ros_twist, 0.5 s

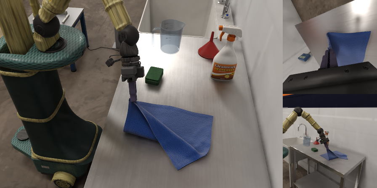R 512 -329 131, 15 -47 -87, 5 88 -47, 3. Camera 650 -1037 823, -11 72 -68, 99 15 0

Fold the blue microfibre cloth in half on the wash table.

twist: {linear: {x: 0.001, y: 0.153, z: -0.121}, angular: {x: -0.44, y: 0.03, z: -0.06}}
gripper: {position: 0.000}
